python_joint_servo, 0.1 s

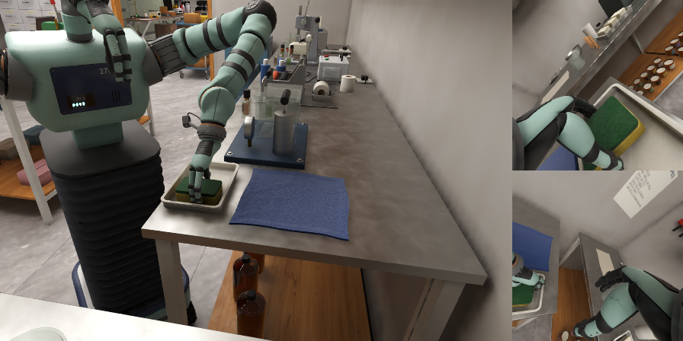R joints 141 51 -87 104 -115 99 -127, 467 -11 299, 0 0 -100, 100 0 0, 64, tips 13 1 105, 18 78 106, 3 78 105. L joints 119 65 -120 118 74 -26 55, 502 119 27, 0 0 -100, -70 71 0, 72, tips 12 3 104, 18 -82 105, 3 -82 105. Torso joints 185. Camera 1082 -151 427, -71 52 -48, 58 82 3
right.servo_j([2.464, 0.884, -1.520, 1.821, -2.002, 1.734, -2.211])
right.gripper.move(0.064)
right.move_thumb(0.013, 0.001, 0.105)
right.move_index(0.018, 0.078, 0.106)
right.move_middle(0.003, 0.078, 0.105)
left.servo_j([2.085, 1.131, -2.099, 2.054, 1.287, -0.459, 0.965])
left.gripper.move(0.072)
left.move_thumb(0.012, 0.003, 0.104)
left.move_index(0.018, -0.082, 0.105)
left.move_middle(0.003, -0.082, 0.105)
torso.move(0.185)

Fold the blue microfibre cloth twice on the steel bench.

right.gripper.move(0.057)
right.move_thumb(0.013, 0.009, 0.105)
right.move_index(0.018, 0.074, 0.106)
right.move_middle(0.003, 0.075, 0.105)
left.move_index(0.018, -0.081, 0.105)
left.move_middle(0.004, -0.082, 0.105)
